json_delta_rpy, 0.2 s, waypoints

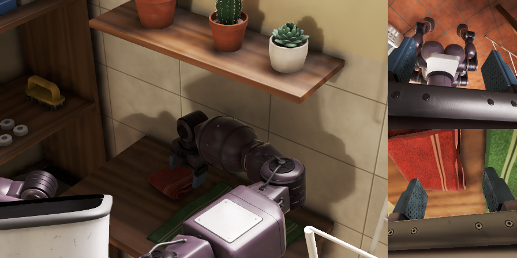R 796 -346 873, 15 11 -98, -78 -60 -19, 80. L 530 6 901, 0 0 -100, 0 -100 0, 94. Camera -579 -221 1988, 81 -9 -57, -12 -99 -2

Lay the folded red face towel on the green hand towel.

{"right": {"position": {"x": 7.9, "y": -0.8, "z": -21.5}, "rotation": {"roll": 0.0, "pitch": -0.1, "yaw": -0.9}, "grip": 0.61}, "left": {"position": {"x": 0.0, "y": -0.2, "z": 0.2}}}
